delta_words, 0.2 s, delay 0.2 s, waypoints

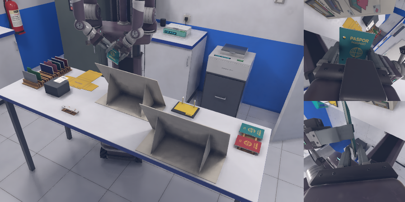R -254 613 1513, 73 67 9, -68 72 15, 24. L -222 646 1466, -68 72 14, -73 -66 -17, 87. Base. Camera 915, 2 56 83, 100 -3 0

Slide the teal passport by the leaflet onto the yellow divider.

R left 29 up 16 tipaway 0 L up 1 tipaway 0 close 11 B500499500
